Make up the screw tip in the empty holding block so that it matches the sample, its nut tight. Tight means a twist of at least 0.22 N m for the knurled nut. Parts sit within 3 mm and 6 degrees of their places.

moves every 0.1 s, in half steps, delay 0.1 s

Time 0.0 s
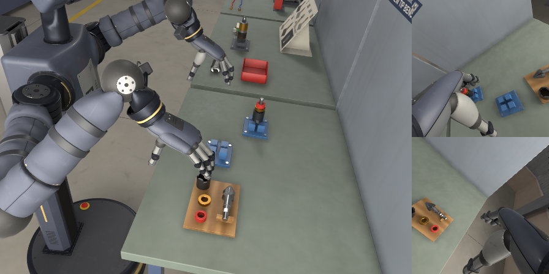C538 R498620378500600500600500495096t515488623i521606624m504606625r487607622l472604602e423622343 L515620474500600500400500505096t515512623i521394624m504394625r487393622l472396602e484587555

hold
B498500494
B493500481
B487500463
R491498495 L493496496 B481501447
L492496493 B478501438
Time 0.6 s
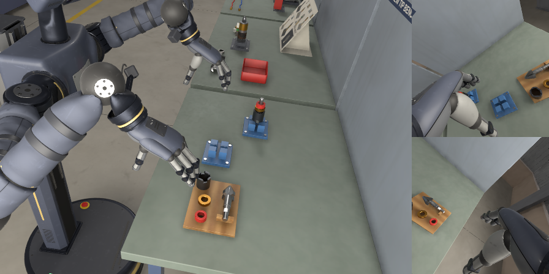C538 R483620369500600500599500485096t515488623i521606624m504606625r487607622l472604602e403622341 L509621462500600500401500515096t515512623i521394624m504394625r487393622l472396602e486587546

B478501438
B480501445
B484501457
L505502506 B491500475
L505502504
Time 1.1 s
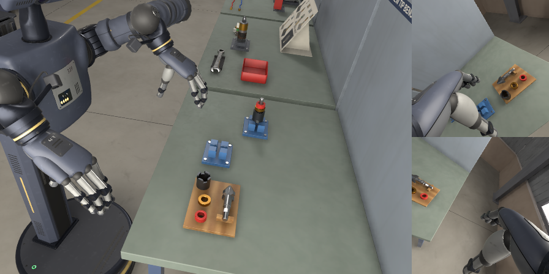C538 R450620355501600500594499467096t515488623i521606624m504606625r487607622l472604602e368622343 L493620442500600500405500533096t515512623i521394624m504394625r487393622l472396602e487587528

R508502502 L508502502
hold
hold
L496498501
R498498499
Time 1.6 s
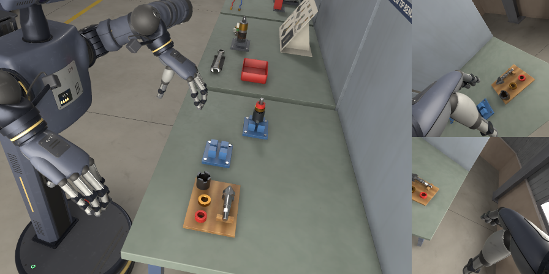C538 R451620355500600500595500467096t515488623i521606624m504606625r487607622l472604602e369622343 L494620442500600500405500532096t515512623i521394624m504394625r487393622l472396602e487587529

hold
hold
hold
hold
R498496499 L498496499
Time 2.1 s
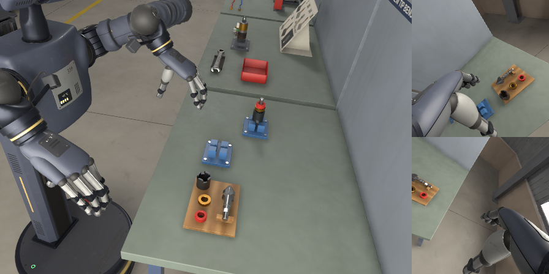C538 R451620355500600500595500467096t515488623i521606624m504606625r487607622l472604602e369622343 L494620442500600500405500532096t515512623i521394624m504394625r487393622l472396602e487587529

R500486500e500486500 L500486500e500486500
R502470501e500468500 L500470500e500468500
R499454502e502458501 L499454502e500456500
R498448501e504456499 L499448502e498454499
R499450502e506458500 L499450502e498456499
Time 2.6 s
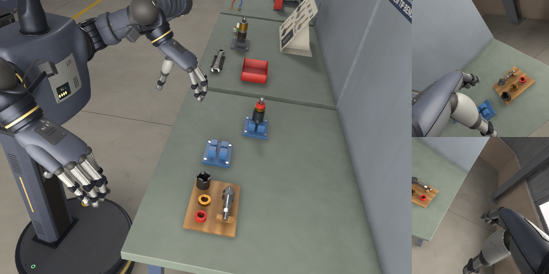C538 R451612355500600500595500467096t515488623i521606624m504606625r487607622l472604602e370616343 L494613442500600500405500532096t515512623i521394624m504394625r487393622l472396602e487581529

R502458501e504460499 L500458500e500460500
R502470501e494460500 L500468500e502464501
R500486500e487472500 L500486500e502476501
hold
R498500499
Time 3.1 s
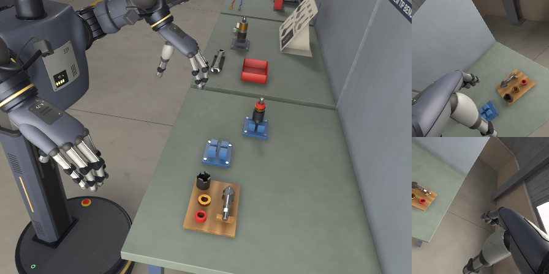C538 R451604355500600500595500467096t515488623i521606624m504606625r487607622l472604602e369605343 L494605443500600500405500532096t515512623i521394624m504394625r487393622l472396602e487571529

hold
hold
hold
Lr500501500
Li501500500m501500500r500518501l500505503
Li502500500r501548490l503533506
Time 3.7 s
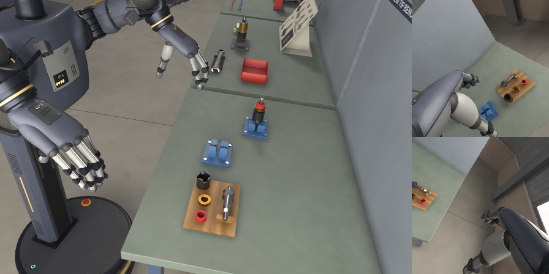C538 R451604355500600500595500467096t515488623i521606624m504606625r487607622l472604602e369606343 L494605442500600500405500532096t515512623i521394624m504394625r487393622l472396602e487571529

Li502500500m502500500r502562461l507560489
Lr502542450l507556459
Lr501516460l502527455
Lr501502482l501505474
Ll500499493
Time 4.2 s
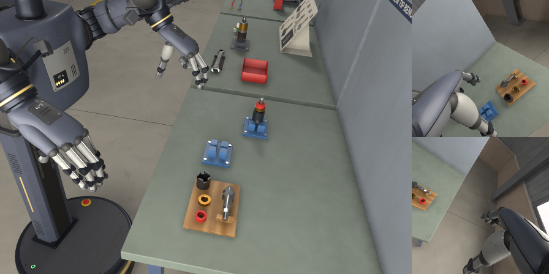C538 R451604355500600500595500467096t515488623i521606624m504606625r487607622l472604602e369606343 L494605442500600500405500532096t515512623i523394624m506394625r490460573l479463570e487571529

Lr500500498l501500498
Rr500499500 Lr500500498l501500498
Ri501500500m501500500r500482501l500495503 Ll501500498
Ri502500500r501452490l503467506 Ll500500498
Ri502500500m502500500r502438461l507440489 Lr500499500
Rr502458450l507444459
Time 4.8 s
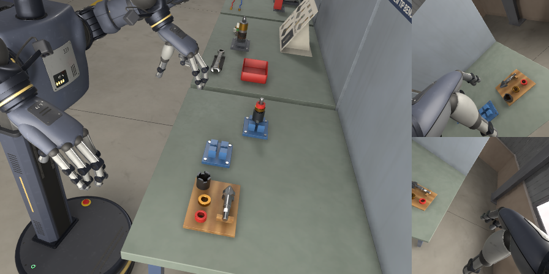C538 R451604355500600500595500467096t515488623i523605624m505606625r488569617l474581609e369606343 L494605442500600500405500532096t515512623i523394624m506394625r490460566l479462561e487571529

Rr501485463l502473455 Ll500499499
Rr501499482l501496474
hold
Rr500500495l501500498 L500502500t500497501i500506501m500503500
Rr500500498 L508516494t500489501i500515501m500512500
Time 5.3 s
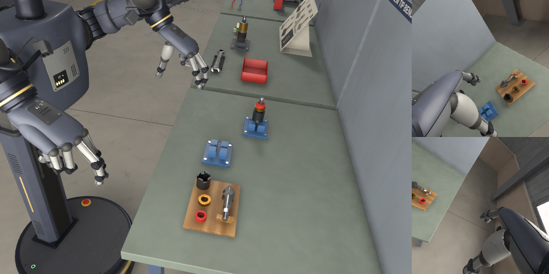C538 R451604355500600500595500467096t515488623i523606624m506606625r490540568l479539564e369606343 L494605442500600500405500532096t515512623i523395624m506394625r490460566l478461560e487571529

Rl500500498 L520534487500498500500t500488501i501514501m500512500
Rl500500498 L533556479500496500500t500488500i501511500m500512500
L541570473502494499500t500489500i500511500m500512500
Rl500500498 L545580467502494499500t500487500i500511500m500512500
L547584468500494500500t500487500i500511500m500512500
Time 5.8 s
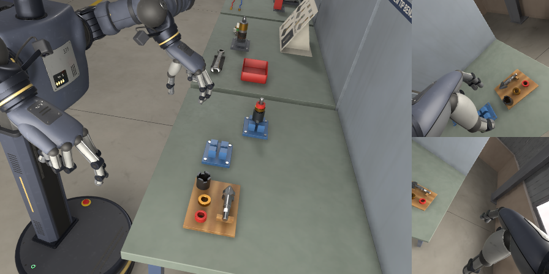C538 R451604355500600500595500467096t515488623i523606624m506606625r490540566l479539561e369606343 L502618437500600501404500529064t515494624i524416626m506413625r490460566l478461560e490580523

L547584468500496500500t500490500i500505500m500506500e509542469
L547584468501496498500t500497500i500503500m500505500e505536468
L548584466501494498500t500498500m500504500
L548584466501494498500t500497499i500504499m500503499r500500499
L548584466501494498500t500499500i500501500m500501500r500501500
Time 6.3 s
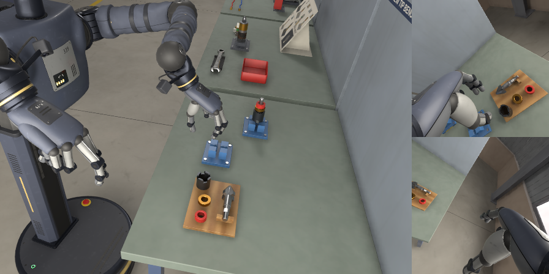C538 R451604355500600500595500467096t515488623i523606624m506606625r490540566l478539559e369605343 L514639429500600503403499525045t515484624i524424626m506423625r490460566l478461560e491589516

L549584469499494498500t500496500i500502500m500503500r500500499
L549584469498494499500t500500501i500499500m500500501r500500501
L547584468500494500500i500499500r500499500e487550450
L544580469501496498500t500501500m500499500r500500501e484542449
L542572471501496498500r500501500e480554455
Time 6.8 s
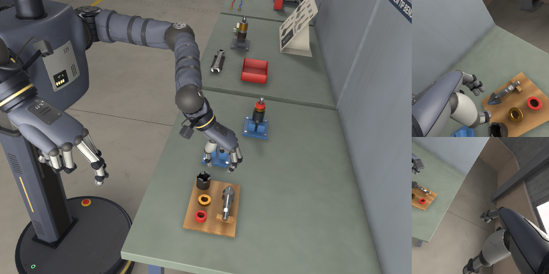C538 R451604355500600500595500467096t515488623i523606624m506606625r490540566l478539559e369605343 L527662420500600504402499520041t515481625i524426625m506425626r490460566l478461560e490603504

L534556477499496498500r500501500e482558463
L523542484499496498500e483548472
L513520491r500499500e489528482
L503508497e495510494
hold
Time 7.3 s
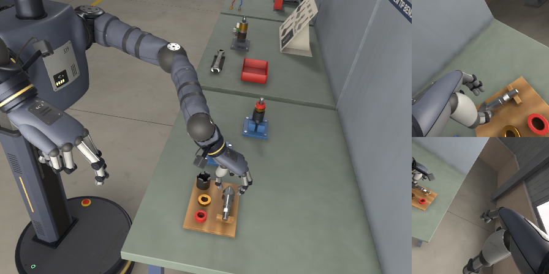C538 R451604355500600500595500467096t515488623i523606624m506606625r490540566l478539559e369605343 L535676415501600504401500517041t515481624i524425625m506425625r490460566l479461560e485616494

hold
L502514501e498518499
L502532501e494534498
L499542502
L500542500
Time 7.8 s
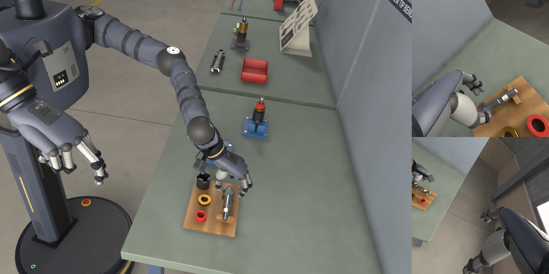C538 R451604355500600500595500467096t515488623i523606624m506606625r490540566l478539559e369606343 L535680415501600504401500517041t515481624i524425625m506425625r490459566l479461560e485619494

L500538500
L498530499t500496500i500504500m500504500
L500520500t500488500i500512500m500512500
L499514502t500488500i500512500m500512500
L499508502t500488500i500512500m500511500
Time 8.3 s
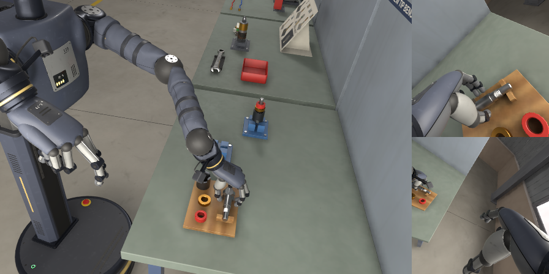C538 R451604355500600500595500467096t515488623i523606624m506606625r490540566l478539559e369606343 L535689415501600504401500517026t515474625i524433626m506433626r490459566l479461560e483625492

Lt500501500i500506500
Lt500493497i499504498m500503498r500500499
Lt502479492i498509496m500508495r500500497l500500498
Lt503468487i497513494m499512493l501500497
Lt504466486i497515494m499514493r500500497
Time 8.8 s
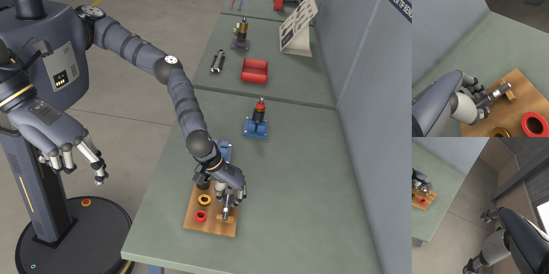C538 R451604355500600500595500467096t515488623i523606624m506606625r490540566l478539559e369606343 L535690415501600504401500517018t515471624i524438625m506438625r490459564l478461558e483625493

Lm499515493r500500497l501499497
Lt504467486i498516494r500500497
L502496501r500500497l500500498
Lr500500497l500500498
hold
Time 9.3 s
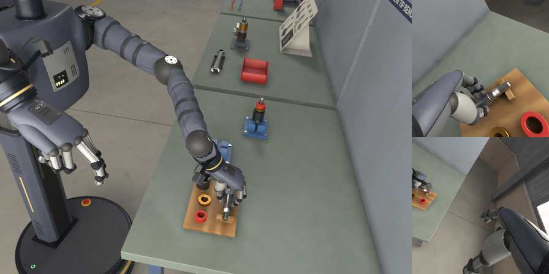C538 R451604355500600500595500467096t515488623i523606624m506606625r490540566l478539559e369606343 L535690415501600504401500517018t515470624i523438625m506438625r490460560l479460554e483625493

Lr500499497l500499498
hold
L499496502
R505506510t500508501i500489501m500492500 L499484502r499499499l500499499
R518520524500498500500t500512501i500485501m500488500 L499462504
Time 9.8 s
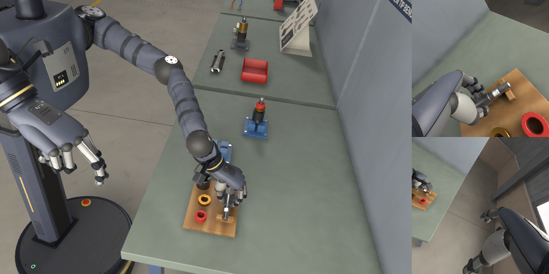C538 R452604355500600500595500467096t515488623i523605624m506606625r490540566l478539559e369606343 L535690415501600504401500517018t515470624i523438625m506438625r490459557l478459552e483625493

R532536541500496500500t500513501i501487500m500488500 L499446512491500502500
R542546554500494500500t500512500i501491500m500488500 L500436529479498502500
R550554565500494500500t500506500i500495500m500495500 L500440548468498501500e543484609
R554558570500494500500t500505500i500497500m500495500 L496454562458498502500e538496632
R554558570500492500500t500503500m500499500r500500499 L495468567453496503500e524514638
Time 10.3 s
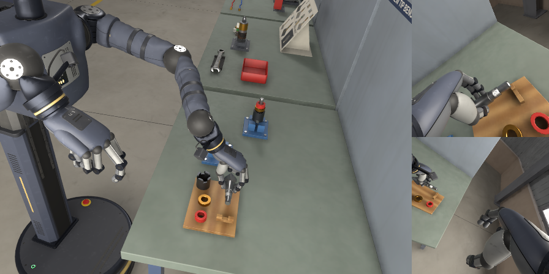C538 R462616368500600500596500472067t515506624i524586625m506589625r490540566l478539559e379610342 L535676422501599486401503516017t515470624i523438625m506438625r490458556l478458551e492621515

R555560568500492500500t500510500i500495500m500495500r500500498l501501499 L494474569451496504500e509524640
R556560566501494498500t500502500i500498500m500499500r500500499l501500500 L492474569449496504500r500499499
R553562568501494498500t500499500i500501500m500498500r500500501 L492476569449496502500
R553560568498492499500t500496500r500500501l500500501 L492480569450494500500
R555560568498492499500 L492486569452490500500
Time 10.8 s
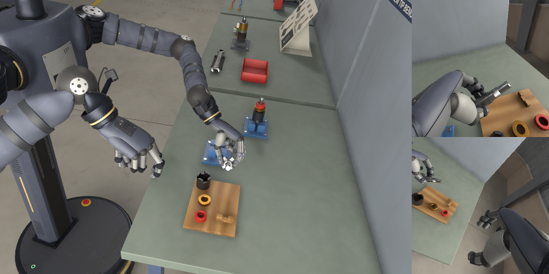C538 R476631385500600500597500477060t515510624i524584625m506586625r490540566l479539559e394616345 L534669437501584446401507510017t515470624i523438625m506438625r490457556l478458551e491627544

R555560568501494498500 L492490569452484499500
R553560568501494498500 L491494566455480497500
R553560568500494500500 L490500564457478496500e439560565
R553560568500492500500 L490502562458474494500e433564551
R556560566501492498500 L491506560460470494500e429570537
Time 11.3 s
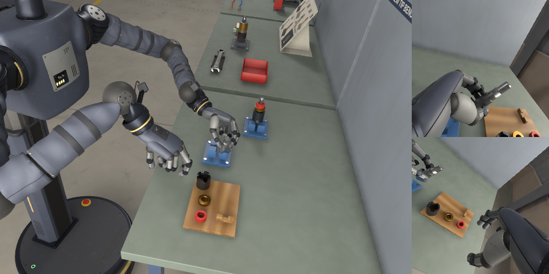C538 R491648404499600500599501484062t515508624i524586625m506585625r490540566l479539560e413625353 L532666454514554417401511490017t514470624i523438625m506438625r490457556l478458551e477643568

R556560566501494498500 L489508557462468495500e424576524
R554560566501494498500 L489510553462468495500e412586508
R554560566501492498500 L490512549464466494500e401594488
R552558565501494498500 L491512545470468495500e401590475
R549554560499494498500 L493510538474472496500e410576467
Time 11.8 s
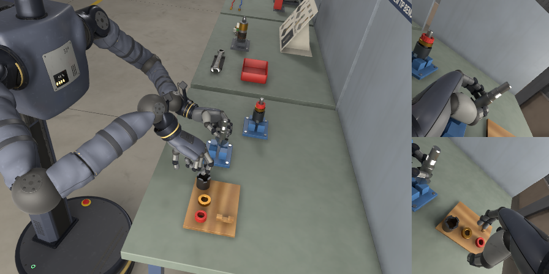C538 R508666424499600500600501492062t515508624i524586625m506585625r490540566l479539560e430635370 L530667471545519412411506456017t514470624i523438625m506438625r490457556l478458551e449669572

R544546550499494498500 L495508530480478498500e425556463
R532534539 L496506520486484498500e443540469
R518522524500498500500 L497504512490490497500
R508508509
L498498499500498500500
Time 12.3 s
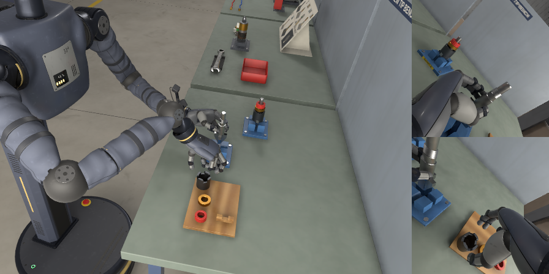C538 R517676436499600500600500495062t515508624i524586625m506585625r490540566l479539560e436638379 L530669477558505419418500442017t514470624i523438625m506438625r490457556l478458551e436678566

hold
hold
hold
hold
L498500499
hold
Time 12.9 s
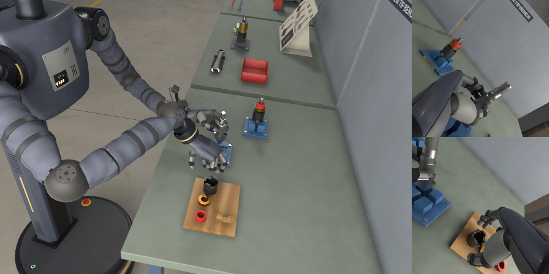C538 R517676435500600500600500495062t515508624i524586625m506585625r490540566l479539560e436638379 L529669477558506419419500442017t514470624i523438625m506438625r490457556l478458551e436678565

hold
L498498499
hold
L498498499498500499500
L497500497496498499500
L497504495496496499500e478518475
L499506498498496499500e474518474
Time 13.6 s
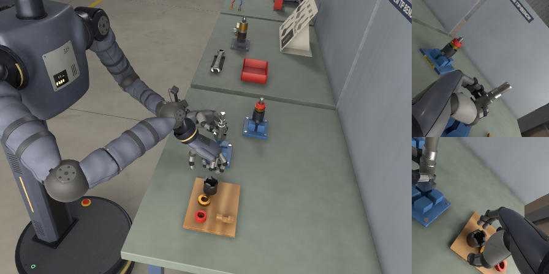C538 R517676435500600500600500495062t515508624i524586625m506585625r490540566l479539560e436638379 L529670477559504420420500440017t514470624i523438625m506438625r490457556l478458551e434680563

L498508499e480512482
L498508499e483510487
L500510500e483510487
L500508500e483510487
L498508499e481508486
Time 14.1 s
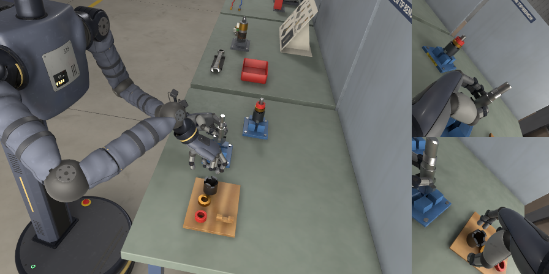C538 R517676435500600500600500495062t515508624i524586625m506585625r490540566l479539560e436638379 L529672477560504420420499440017t514470624i523438625m506438625r490457556l478458551e430683559

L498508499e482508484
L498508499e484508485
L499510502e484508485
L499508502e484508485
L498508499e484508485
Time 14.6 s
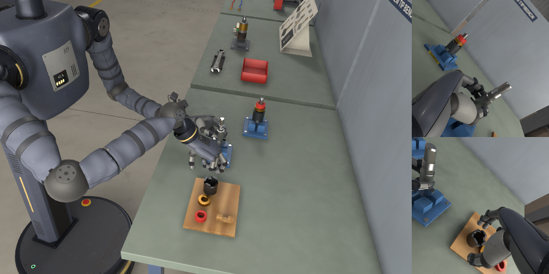C538 R517676435500600500600500495062t515508624i524586625m506585625r490540566l479539560e436639379 L529675477560504420420499440017t514470624i523438625m506438625r490457556l478458551e424685554

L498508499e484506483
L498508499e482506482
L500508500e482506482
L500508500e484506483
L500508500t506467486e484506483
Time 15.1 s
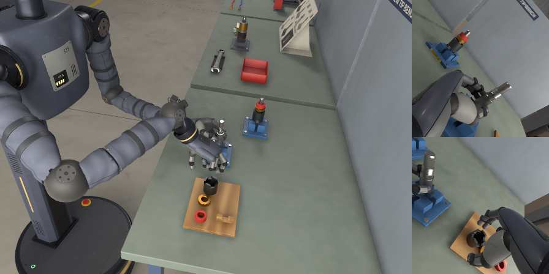C538 R517676435500600500600500495062t515508624i524586625m506585625r490540566l479539560e436638379 L529678477560504420420499440017t514470624i523438625m506438625r490457556l478458551e419687549

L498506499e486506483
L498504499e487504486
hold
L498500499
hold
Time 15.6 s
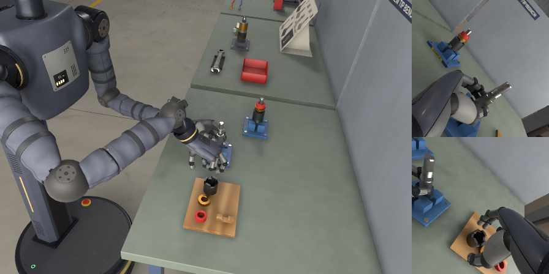C538 R517676435500600500600500495062t515508624i524586625m506585625r490540566l479539560e436638379 L529679477560504420420499440017t514470624i523438625m506438625r490457556l478458551e417688546

hold
R510500488
R523500478
R526498474 L500500500
R523498480
R512498489
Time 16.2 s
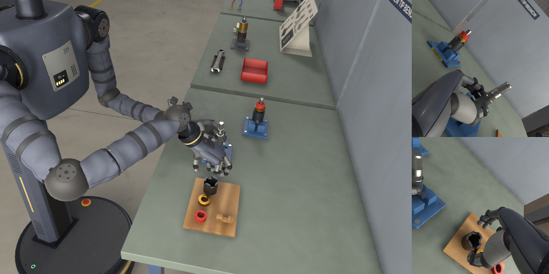C538 R521676431500600500600500495062t515508624i524586625m506585625r490540566l479539560e437637378 L529679477560504420420499440017t514470624i523438625m506438625r490457556l478458551e417688546

hold
R501500498
hold
R500502500 Lt505475491i498513496m500512495
R500518500 L498500499t502491498i499504499m500504499
R500538500 Lt500501500i500499500m500499500
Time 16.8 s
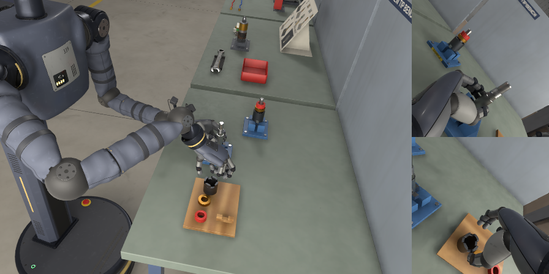C538 R522676430500600500600500495062t515508624i524586625m506585625r490540566l479539560e437637378 L529679477560504420420499440018t515470624i523438625m506437625r490457556l478458551e417688546

R498544499 Lt500502500i500498500m500498500
R498540499t500504500i500496500m500496500 Lt500503500i500497500m500497500
R500530500501502498500t500512500i500488500m500488500 Lt500504500i500496500m500496500
R500518500t500512500i500488500m500488500 Lt500509500i500490500m500490500r500502504l501502503
R500510500500500500500t500511500i500488500m500488500 L500502500r500501504l500501502
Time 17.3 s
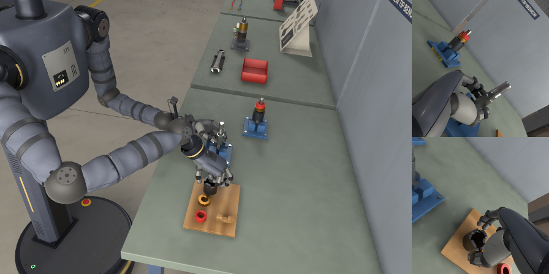C538 R522687430500600500600500495047t515516625i524578625m506577626r490540566l479539560e435641379 L529679477560504420420499440028t514475624i523433625m506432625r490457556l478458551e417688546

Rt500501500i500495500m500495500 L499502502r500502507l500502505
Rt500499500i500499500m500499500 L492500512t501502500r500501506
Rt501513497i499495498m500493497r500500499l500500499 L485500523r500500506
Rt502527493i498488497m500488495r500500497l500500497 L479498529r500500505l501500502e469498514
Rt503536488i498484496m500483494 L476496531r500500503e462498508
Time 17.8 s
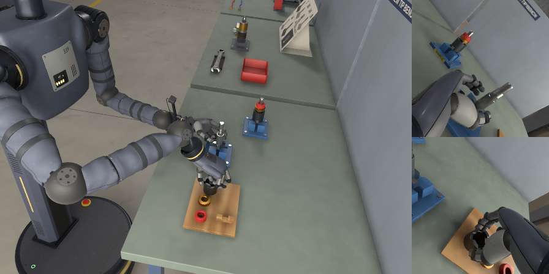C538 R522688430500600500600500495038t515518624i524571625m506572625r490540566l479539559e435642380 L527680480560504420420499440042t515482624i523425625m506425626r490460565l478461557e413687549

Rr500500497l501500497 L479498527r500500501l500500502e466496509
R500498500t503535489i498482496m500482494r500500497 L485498523r500500499l500500502
Ri498482495r500500497l501501498 L492498514
Rr500500497l500501498 L496500505
Rt503533490i497484496m499483494r500500497l500500498
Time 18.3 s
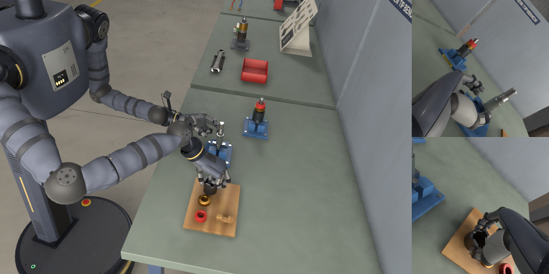C538 R522687430500600500600500495036t515520624i525570625m506572625r490540561l479540555e435642379 L522679486560504420420499440042t515482624i523425625m506425626r490460566l478461560e407686552

Rt502531491i497485496m499484495l500500498
R500496500t502529492i497486497m500485495r500501498l500501498 L500496500t500504500i500495500m500496500
R498476499502500499500t502528492i498486496r500501498l500501498e501498498 L499484502499504502500t500510500i500489500m500490500
R498452501505500497500t502527492m500486495e498492491 L499468504500508506500
R493436502514498489500i498487496r499501499l500501499 L501452504503510511500
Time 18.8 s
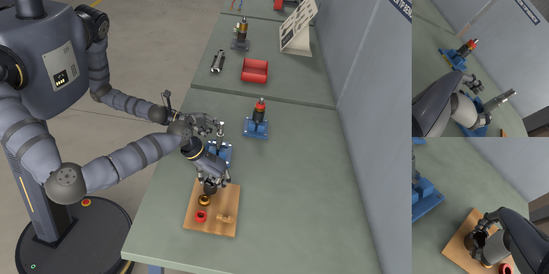C538 R522684430501600501600499495036t515520624i524570625m506572626r490541557l478541552e435641379 L522677486559504419419498441056t515488624i523417626m506418626r490460566l478461560e412685558

R487430502522496481500t502526493 L500440506504514514500
R480440503532494476500t502527493r500501499 L498430506504516514500
R477452501540492472500t503529492i498486497m500485495r500502499 L497422503504518516500e591428587
R477460501542492471500 L497420503504520516500e595414582
R478466504540492470500 L499422504505520518500
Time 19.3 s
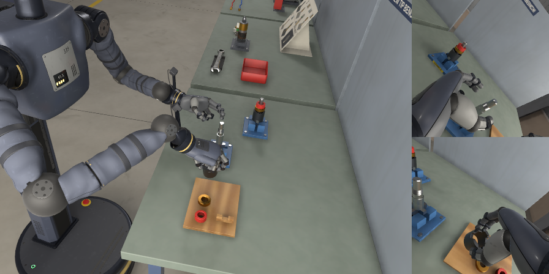C538 R519669432520594528598480497036t515520624i524570625m506572626r490543556l478542551e421644367 L522659487546514412413488453062t515492624i523414625m506415625r490460566l478461560e435668582

R477470506541492468500 L497428497505522520500
R478470504543492469500 L495434488505524520500
R478472504543492469500t502527492i498487496m500486495 L492446477506526523500
R478472504541492468500 L491458468505528524500
R479474506541492468500 L490470462505528526500
